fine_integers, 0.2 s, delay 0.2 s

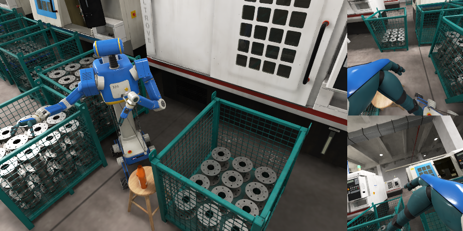R 398 -715 1120, 94 -19 -27, -4 -88 47, 96, tips 15 -12 123, 23 101 126, 6 106 126. L 309 -67 932, -50 -22 -84, -73 62 27, 96, tips 15 12 123, 21 -106 124, 4 -106 125. Base. Camera 1862 -199 2148, -73 27 -63, 39 92 -6
39786,-71538,112014,21884,3507,15763,9600,1527,-1221,12300,2337,10121,12576,640,10560,12554,30858,-6651,93213,11655,-22860,-430,9600,1515,1195,12311,2121,-10565,12424,408,-10618,12530,0,0,0

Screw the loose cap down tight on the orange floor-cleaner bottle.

40743,-69266,111366,22072,4469,15427,7973,1542,269,12486,2380,9222,12583,630,9429,12545,31174,-6404,93677,12350,-22667,-331,9600,1513,1192,12311,2122,-10561,12426,408,-10614,12531,-1,-5,-1
